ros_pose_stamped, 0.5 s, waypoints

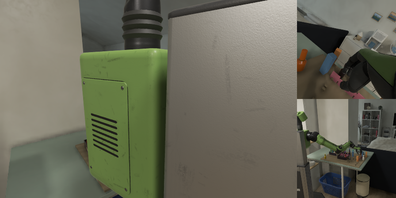R 457 -692 909, 7 -25 -96, -2 -97 25, 23, tips 15 28 125, 24 66 125, 6 66 125, -10 40 66. Base. Camera -127 218 1310, 59 -78 -22, -80 -60 0
pose: {position: {x: 0.4574, y: -0.6916, z: 0.9089}, orientation: {x: 0.991, y: -0.005, z: 0.037, w: 0.128}}
gripper: {position: 0.0227}
thumb: {thumb_x: 0.0147, thumb_y: 0.0280, thumb_z: 0.1246}
index: {index_x: 0.0237, index_y: 0.0655, index_z: 0.1252}
middle: {middle_x: 0.0062, middle_y: 0.0658, middle_z: 0.1255}
ring: {ring_x: -0.0096, ring_y: 0.0404, ring_z: 0.0658}
base: {forward: 0.0000, left: 0.0000, turn_left: 0.000}

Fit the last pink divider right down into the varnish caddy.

pose: {position: {x: 0.4445, y: -0.7182, z: 0.9022}, orientation: {x: 0.991, y: -0.127, z: 0.009, w: 0.029}}
thumb: {thumb_x: 0.0148, thumb_y: 0.0278, thumb_z: 0.1246}
index: {index_x: 0.0237, index_y: 0.0656, index_z: 0.1252}
middle: {middle_x: 0.0062, middle_y: 0.0654, middle_z: 0.1255}
ring: {ring_x: -0.0096, ring_y: 0.0407, ring_z: 0.0654}
